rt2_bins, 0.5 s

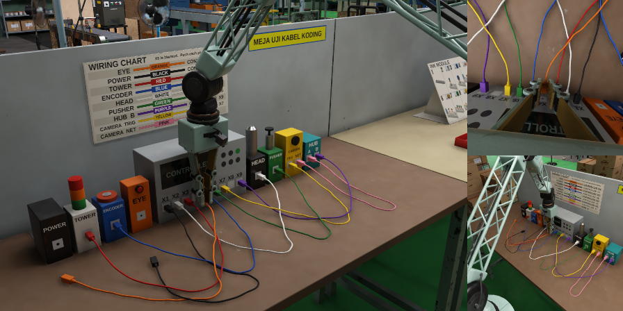R 369 -802 922, 0 -5 -100, 100 0 0, 15. Base. Camera 1041 233 1540, -56 -74 -37, -79 61 -2

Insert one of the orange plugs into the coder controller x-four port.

0 127 125 129 128 128 128 255 128 128 128
